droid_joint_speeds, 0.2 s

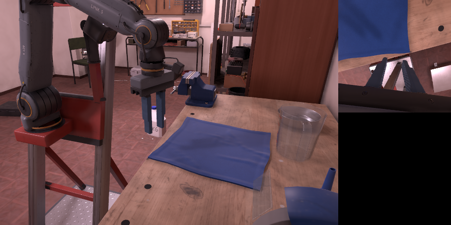R joints -83 10 103 0 67 17, 151 514 964, 0 0 -100, 91 -41 0, 40. Torso joints 480. Camera 762 771 1301, -87 -30 -40, -32 95 -1

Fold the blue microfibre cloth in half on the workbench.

[0.24, 0.08, -0.10, 0.04, 0.01, -0.92, 0.69, 0.000]
